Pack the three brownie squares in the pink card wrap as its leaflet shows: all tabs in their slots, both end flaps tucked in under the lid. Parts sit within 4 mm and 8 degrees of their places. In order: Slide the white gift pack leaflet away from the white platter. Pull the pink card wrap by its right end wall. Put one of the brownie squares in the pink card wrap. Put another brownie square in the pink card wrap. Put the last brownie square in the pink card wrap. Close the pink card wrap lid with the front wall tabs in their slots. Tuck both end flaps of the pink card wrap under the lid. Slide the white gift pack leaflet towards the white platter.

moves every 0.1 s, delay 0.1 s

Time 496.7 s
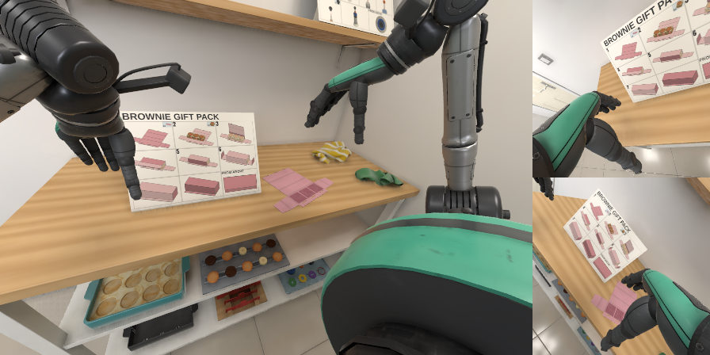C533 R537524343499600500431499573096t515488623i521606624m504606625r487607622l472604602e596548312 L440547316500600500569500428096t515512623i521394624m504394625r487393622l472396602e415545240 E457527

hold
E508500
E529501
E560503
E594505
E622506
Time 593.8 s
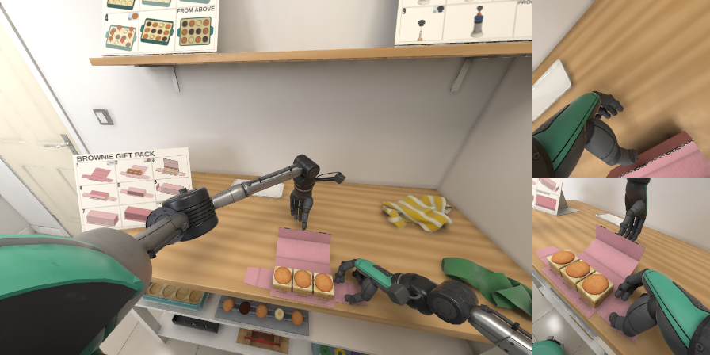C533 R552628313455589500483492598029t517525624i523568625m507570624r490540562l478540556e614574214 L530617362492587452486451414074t515498624i521409625m504409625r487408622l473407608e458566320 E528530

L495496473486500502500e496500500
L495495468484500503500
L495499466484500503500
L495504467485500503500
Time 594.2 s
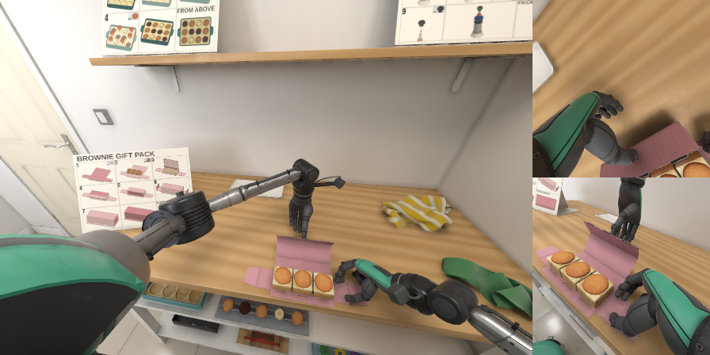C533 R552628313455589500483492598029t517525624i523568625m507570624r490540562l478540556e614574214 L527617348489576435488434426073t515497624i521409625m504409625r487408622l473407608e455569319 E528530

L495507470488500502500
L495509474493500502500t500501500
L496509479497500501500
L498506486
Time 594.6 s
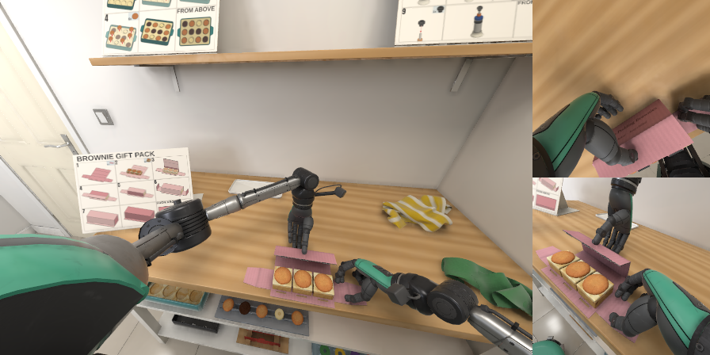C533 R552628313455589500483492598029t517525624i523568625m507570624r490540562l478540556e614574214 L525619335487565425490424435074t515498624i521409625m504409625r487408622l473407608e452573317 E528530

L499503491499500500500
L500500495
L500500497
hold
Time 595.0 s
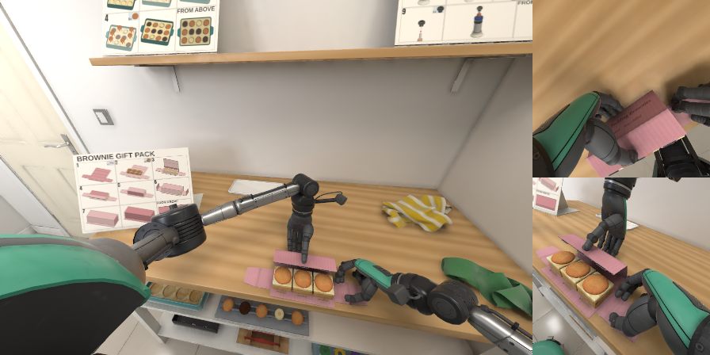C533 R552628313455589500483492598029t517525624i523568625m507570624r490540562l478540556e614574214 L525620331487565425490424436075t515498624i521408625m504408625r487408622l473407608e451574316 E528530

Lm500501500
L500501500
Lt501499500m500502500
Lt501499501i500502500
L500498500
L500495500
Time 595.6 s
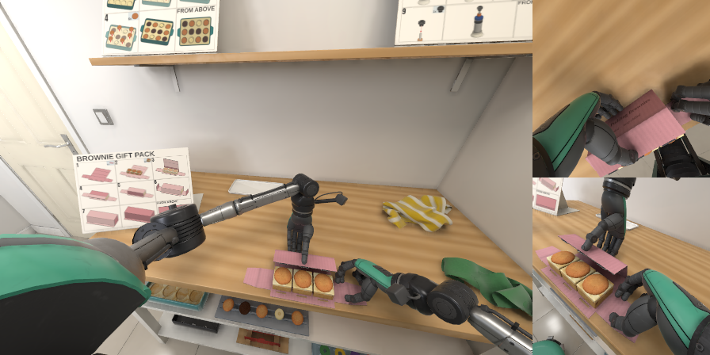C533 R552628313455589500483492598029t517525624i523568625m507570624r490540562l478540556e614574214 L525620330487565425490424436075t515498625i521408625m504408625r487408622l473407608e451574316 E528530

L500493499i500503500m500501500r500502500l500501501
L500492498t500496500i500504501m500502500r500505500l500505502
L500491496501500500500t500494500i500505501
L499492494
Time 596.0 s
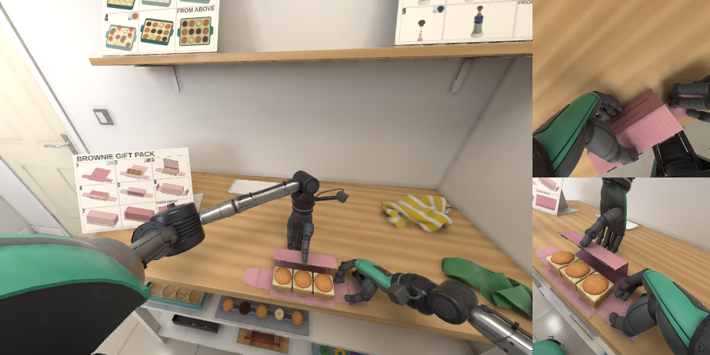C533 R552628313455589500483492598029t517525624i523568625m507570624r490540562l478540556e614574214 L524616329488566425490424435073t516496625i521408625m504406625r487412622l472411609e450573316 E528530

L499493493502500500500l500501500
L500494493502500500500
L500494492502500499500
L500496493502500499500i500504500
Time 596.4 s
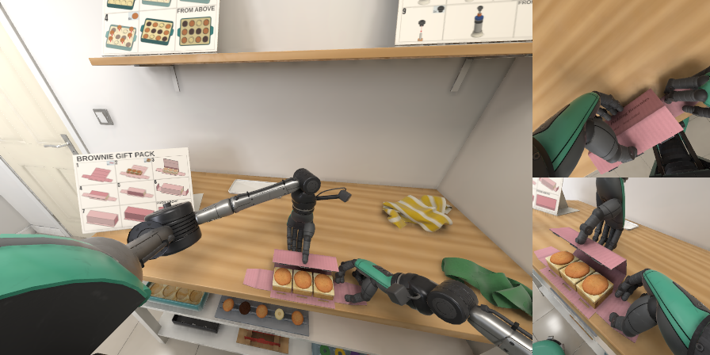C533 R552628313455589500483492598029t517525624i523568625m507569624r490540562l478540556e614574214 L524613327488569428489427432070t516493625i521409626m504407625r487413622l473412609e447573316 E528530

L501503501500500500500t500501500i500502500
L503509511497500501500t500503500m500501500
L503512514495501501500t500501500i500502500m500502500r500502500l500502500
L503513512495501501500t500501500
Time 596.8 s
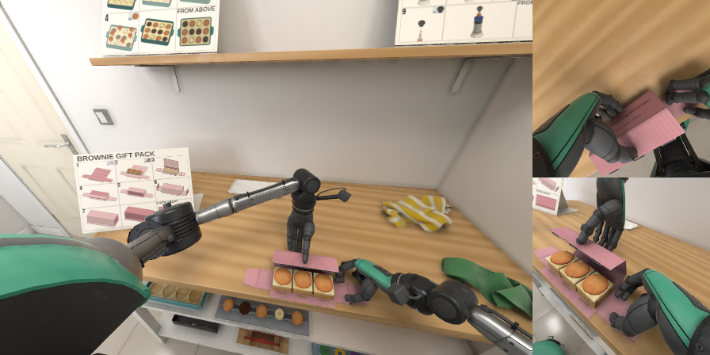C533 R552628313455589500483492598029t517525624i523568625m507570624r490540562l478540556e614574214 L524615329488567426489425434070t515495625i521411626m504409625r487413622l473412609e449573317 E528530

L501514505499500500500i500501500r500502500
L500514499503499499500t500502499i500497500m500499500r500494500l500494499e495502499
L499509496504500499500t500502499l500495499
L499502495i500497500
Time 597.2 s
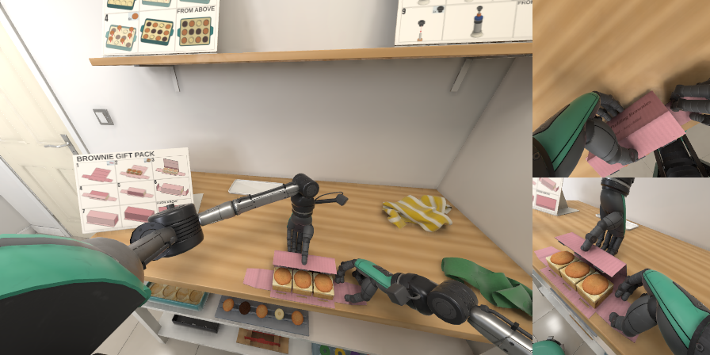C533 R552628313455589500483492598029t517525624i523568625m507570624r490540562l478540556e614574214 L524620330488568427489426433074t515498624i521409626m504409625r487410622l472409608e449574316 E528530

L499498495501500500500i500499500l500498499
L500496496
hold
L500499500500500500500
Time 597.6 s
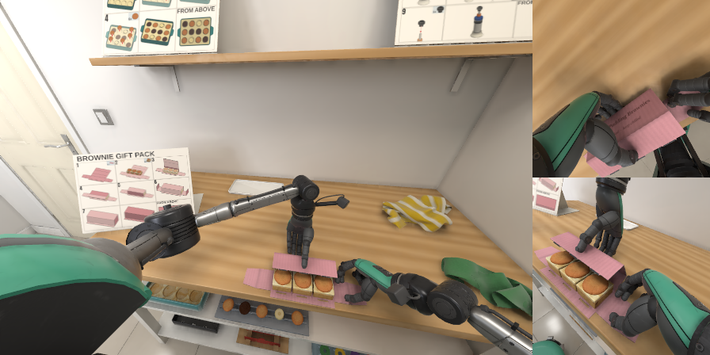C533 R552628313455589500483492598028t517525624i523568625m507570624r490540562l478540556e614574214 L524619327488569428489427432075t515499624i521408626m504409625r487408622l472407608e448574316 E528530

L500500501t500499501
hold
L501500500501500500500
L499498494506499499500
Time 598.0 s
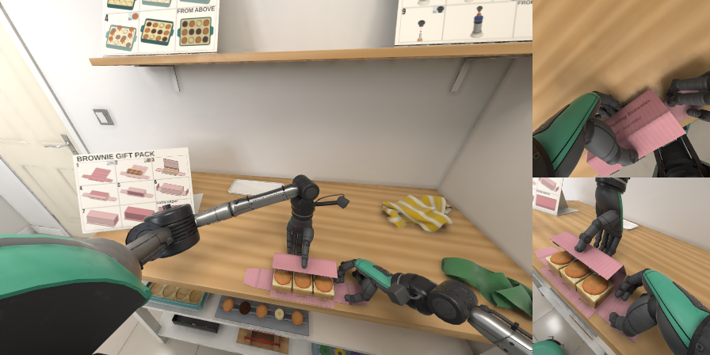C533 R552628313455589500483492598029t517525624i523568625m507570624r490540562l478540556e614574214 L524619327488569429489428432075t515498625i521408626m504409625r487408622l472407608e447574316 E528530

L497496489512499498500
L497496486516500497500t500499500
L498498487517500497500i500501500
L499500488517500497500
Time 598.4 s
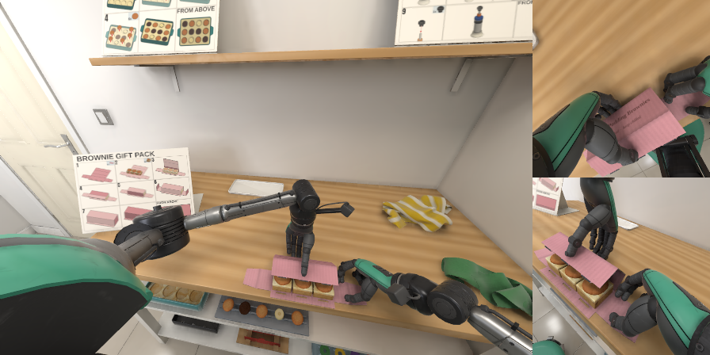C533 R552628313455589500483492598029t517525624i523568625m507570624r490540562l478540556e614574214 L523618323491583445487445418075t515498625i521408625m504408625r487408622l472407608e441574315 E528530

L499501489516500498500
L499502489516500498500t500499500i500502500
L499503490517500497500m500502501
L499504491517500497500
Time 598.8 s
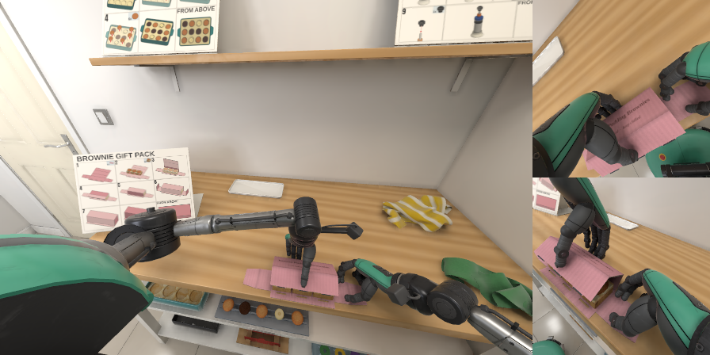C533 R552628313455589500483492598028t517525624i523568625m507570624r490540562l478540556e614574214 L523619319495595468486468406075t515498625i521408625m504408625r487408622l472407608e437575314 E528530

L499505492516500497500
L499506493516500498500i500502500m501502500r500502500
L499506494516500498500t500498500
L500504496510500498500t500498499e501501500
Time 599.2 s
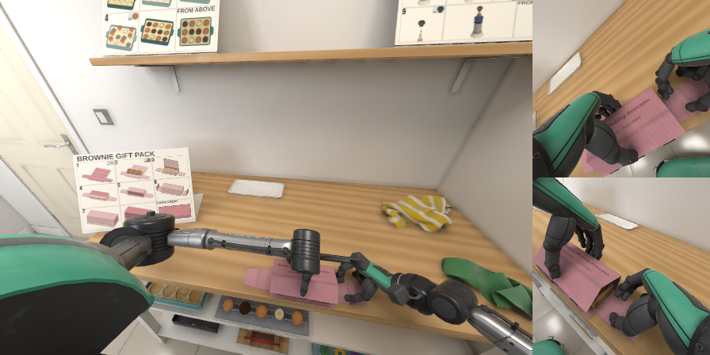C533 R552628313455589500483492598028t517525624i523568625m507570624r490540562l478540556e614574214 L522621316498600493485492401074t515498625i521409625m504409626r487408622l472407608e436577312 E528530

hold
hold
Lt500498500m500502499
Lr500501500
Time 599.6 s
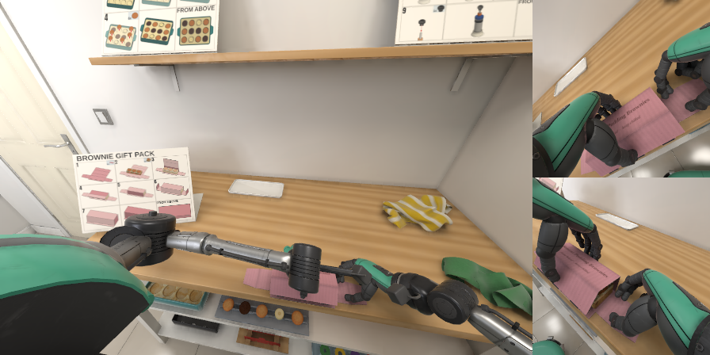C533 R552628313455589500483492598028t517525624i523568625m507570624r490540562l478540556e614574214 L522621316499600496485495401073t515497624i521409625m505409626r487408622l472407608e436576312 E528530

hold
Lt500493501i500503500l500506502
L500502501501500500500t501489500i500505500
L500502501502500500500
L500502501503500500500t500492500i500505500m500503500r500502500
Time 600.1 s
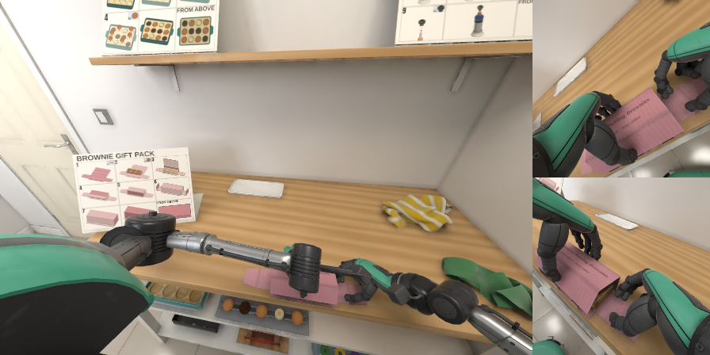C533 R552628313455589500483492598028t517525624i523568625m507570624r490540562l478540556e614574214 L522621316499600496485496401070t515495624i521410625m504409625r487409622l472411609e436576312 E528530

Lt500493500i500507500m500505500l500503500
L500501500502499500500m500505500r500501500
L500501500t500494500i500507500m500505500r500501500
L500501500501500500500t500495500i499505500r500501500
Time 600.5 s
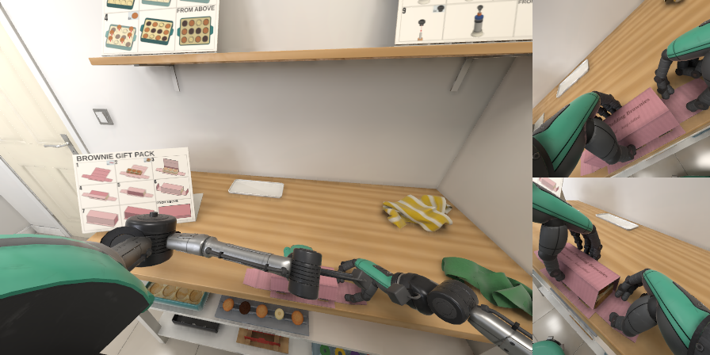C533 R552628313455589500483492598028t517525624i523568625m507570624r490540562l478540556e614574214 L522621316500600500486500401063t515490624i521412625m505412625r487410621l472415609e436577312 E528530

L500501501t500497500i499503500m500501500
Lt500498500
Lt500499500i500502500
hold
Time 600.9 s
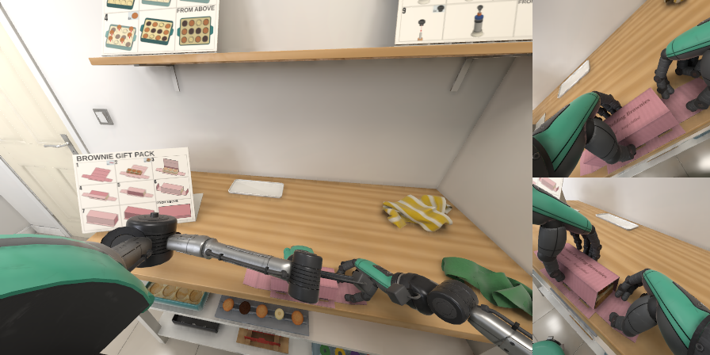C533 R552628313455589500483492598028t517525624i523568625m507570624r490540562l478540556e614574214 L522621316500600501485501401063t515490624i521412625m505412625r488411621l472415609e436577312 E528530

Lt500499500
Lt500499500
hold
Lt500498500m500502500
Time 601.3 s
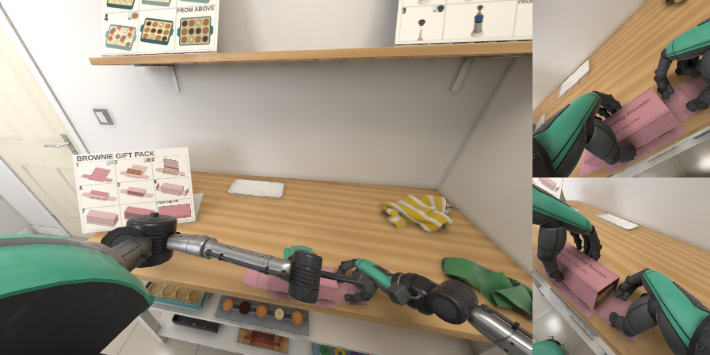C533 R552628313455589500483492598028t517525624i523568625m507570624r490540562l478540556e614574214 L522621316500600501485501401064t515491624i521412625m505412625r488411621l472415609e436577312 E528530

hold
L500501501501500500500t499497500
L500500500504500499500i500503501
L500500498508500498500
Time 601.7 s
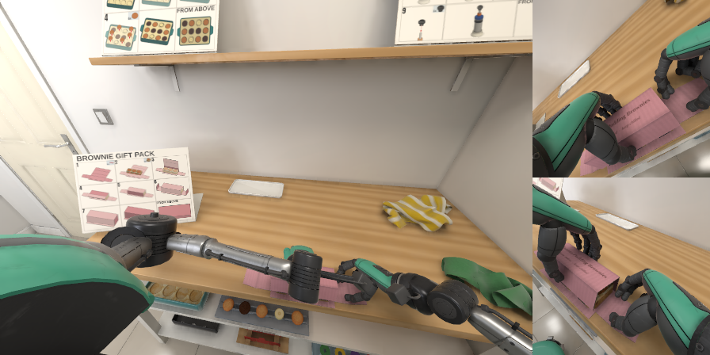C533 R552628313455589500483492598028t517525624i523568625m507570624r490540562l478540556e614574214 L522621316500600502485502401064t515492624i521412625m505412625r488411621l472415609e436577312 E528530

L500500497509500498500
L500499498509500499500t500495500i499504500r500501500
Lt500493500i499505500m500503500
L501500500502500500500
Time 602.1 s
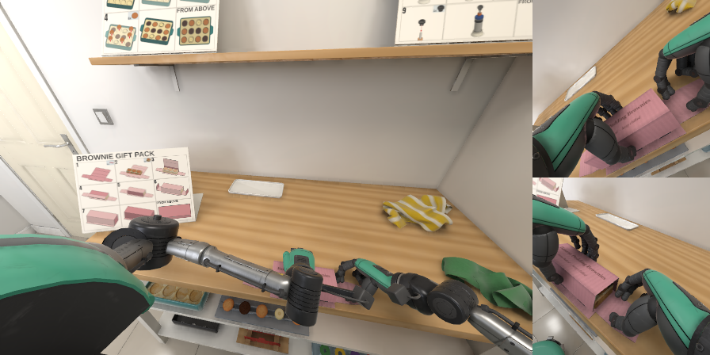C533 R552628313455589500483492598028t517525624i523568625m507570624r490540562l478540556e614574214 L522621315502599514485514402064t515492624i521412626m505412625r488411621l472415609e437578311 E528530

Li500505500
L500499501r500501500
Lt500496500i500503500
Lt500497500m500501500
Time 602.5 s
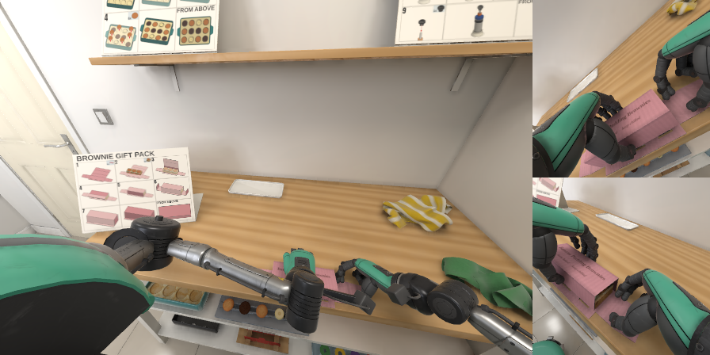C533 R552628313455589500483492598028t517525624i523568625m507570624r490540562l478540556e614574214 L522621315502599515485515402062t515490624i521413626m505413625r488411621l472415609e437578311 E528530

L501500501i500502500
L500502501502500499500t500498500
L500504500503500499500t500499500i500501500m499500500
L500505500
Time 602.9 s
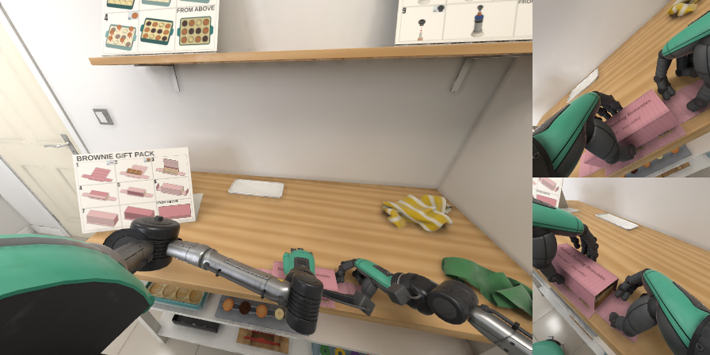C533 R552628313455589500483492598028t517525624i523568625m507570624r490540562l478540556e614574214 L522622315503598517486517403063t515490624i521413626m504412625r488411621l472415609e437579311 E528530

L500506501501500500500i500502500m500501500
L500506501t500496500i500504500m500503500
L500506501t500494500i500505500
hold
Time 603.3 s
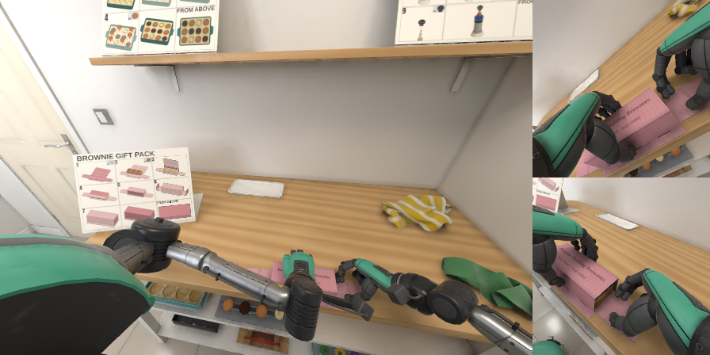C533 R552628313455589500483492598028t517526624i523568625m507570624r490540562l478540556e614574214 L522623315503598519486519403063t515491624i521413625m504413626r488411621l472415609e437579311 E528530

Li500504500
Lt500496500i500503500m500501500
Lt500497500i500502500
R500510499 Lt500498500
R500501499499498499500
R500491499499495499500 Lt500499500i500502500
R503480499499495500500m500498500r500501499l501501499
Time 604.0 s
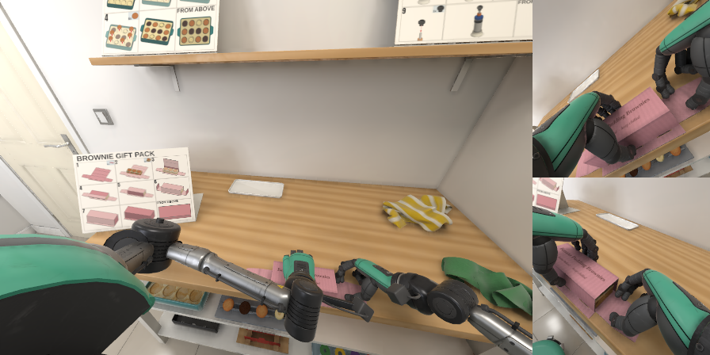C533 R552628312456590498481493598027t515527623i523568625m506570625r490540562l478540556e614573214 L522623315502598519486519403063t515491624i521413625m504412626r488411621l472414609e437580310 E528530

R508472499500496500500t500497501i500502500m500500501r500500504l501500504 L500501500t500498500
R511473498 L500500502
R511477498l500499504 L501501505
R507486499 L501501509
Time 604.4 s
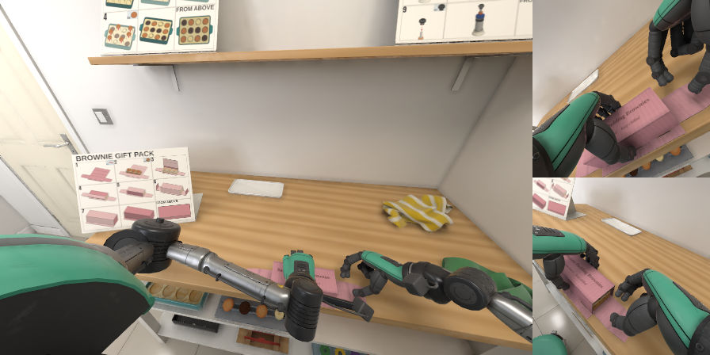C533 R555617311456590496476493597030t515525624i524570625m506570626r490540565l479539559e617568212 L522624316502598518485518403063t515492624i521414625m504413626r488412621l472414609e437579310 E528530

R502495500 L502501512
L502501512
L501501511
L501500509
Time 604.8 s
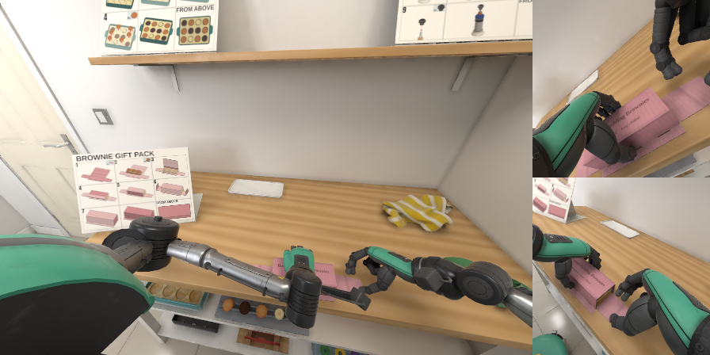C533 R556615311456590496476493597031t515524624i524570625m506570626r490540566l479539560e617568212 L522624320502598518486518403063t515492624i521414625m504413626r488412621l472414609e436578311 E528530

L501500507e500495503
R500500500
hold
hold
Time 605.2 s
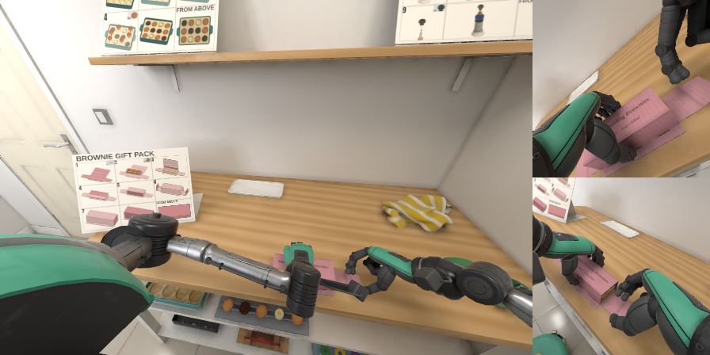C533 R556615311456590496476493597031t515524624i524570625m506570626r490540566l479539560e617568212 L523624322502598518486518403063t515492624i521414625m504413626r488412621l472414609e436577312 E528530

Lt500498500l500501500
Lt500499500i500501500l500501500
Lt500501500i500499500l500499500
Lm500498500r500498500
Lt500502500i500497500m500497500r500497500l500498500
Lt500503500i500497500m500496500r500496500l501500501
Lt500506500i500495500m500495500r500495500l500494499
Lt500511500i500490500m500490500r500490500l500489496
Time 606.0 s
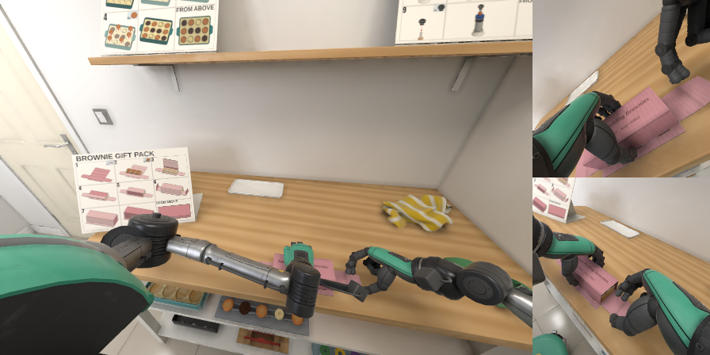C533 R556615311456590496476493597031t515524624i524570625m506570626r490540566l479539560e617568212 L523624322503598518486518403069t515495624i521411625m504410626r487409622l472411609e436577312 E528530

L500500500t500513500i500490501m500488500r500488500l500490496
Lr500492500l500491496
Li500496500r500497500
hold
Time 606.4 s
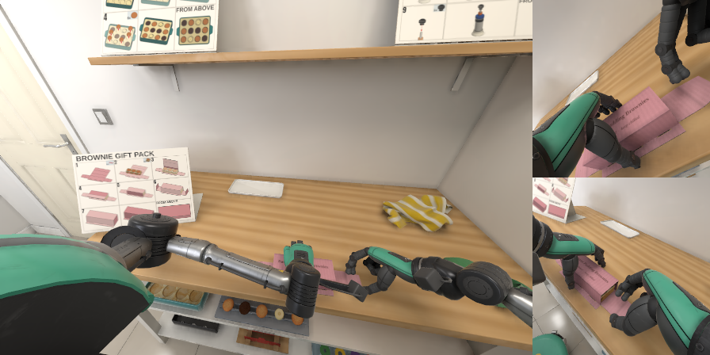C533 R556615311456590496476493597031t515524624i524570625m506570626r490540566l479539560e617568212 L523624322503598518486518403094t515508624i521400626m504398626r487397622l472400605e436577312 E528530

L500499500
L500491500
L500481500
L500474500
